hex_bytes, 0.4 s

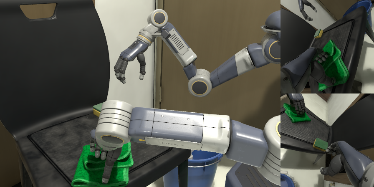R -29 344 979, 0 100 0, -87 0 -49, 60, tips 15 10 124, 21 84 125, 4 85 125, -13 85 121, -27 87 109. L -85 444 586, -23 97 7, 5 8 -100, 73, tips 15 1 123, 20 -90 124, 4 -83 125, -13 -83 122, -28 -86 109. Camera 904, 0 38 92, 100 0 0

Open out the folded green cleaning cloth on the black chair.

7FF7FF8008008008005FE8008008008008008008008008008008008008008008007F878680F7E980280E00480C8E37D27FD7037E17FF6CB7F07FF73D7F980377D7D7
